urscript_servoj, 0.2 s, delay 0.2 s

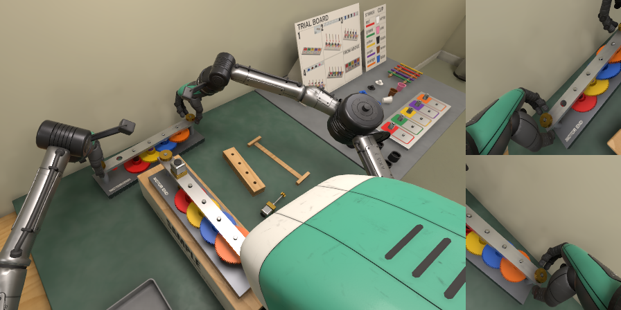R joints 133 30 -102 69 91 -63 28, 735 -125 92, -1 -1 -100, 97 23 -1, 38, tips 15 20 124, 23 73 125, 6 74 125, -10 40 66, -22 39 59. L joints 122 40 -83 81 77 -73 33, 703 164 91, -1 0 -100, -99 17 1, 39, tips 15 -20 124, 24 -73 126, 6 -74 125, -10 -41 66, -21 -39 60. Torso joints 83. Base. Camera 201 189 621, 48 -46 -75, -62 -78 8
servoj([2.3140, 0.5192, -1.7742, 1.2001, 1.5899, -1.1011, 0.4836]) # right
rq_move(153) # right
set_thumb([0.015, 0.020, 0.124]) # right
set_index([0.023, 0.073, 0.125]) # right
set_middle([0.006, 0.074, 0.125]) # right
set_ring([-0.010, 0.040, 0.066]) # right
set_little([-0.022, 0.039, 0.059]) # right
servoj([2.1282, 0.7038, -1.4557, 1.4192, 1.3393, -1.2801, 0.5716]) # left
rq_move(152) # left
set_thumb([0.015, -0.020, 0.124]) # left
set_index([0.024, -0.073, 0.126]) # left
set_middle([0.006, -0.074, 0.125]) # left
set_ring([-0.010, -0.041, 0.066]) # left
set_little([-0.021, -0.039, 0.060]) # left
set_torso([0.083])
set_base([0.000, 0.000, 0.0000])

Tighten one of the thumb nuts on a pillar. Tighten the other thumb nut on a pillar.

servoj([2.1594, 0.4716, -1.5434, 0.9077, 1.9216, -1.2036, -0.4515]) # right
rq_move(152) # right
set_thumb([0.015, 0.019, 0.125]) # right
set_middle([0.006, 0.073, 0.125]) # right
set_little([-0.021, 0.039, 0.059]) # right
servoj([2.2203, 0.5304, -1.5956, 1.3541, 1.1511, -1.5897, 1.3198]) # left
set_thumb([0.015, -0.019, 0.124]) # left
set_ring([-0.010, -0.040, 0.066]) # left
set_base([0.000, 0.000, 0.0001])
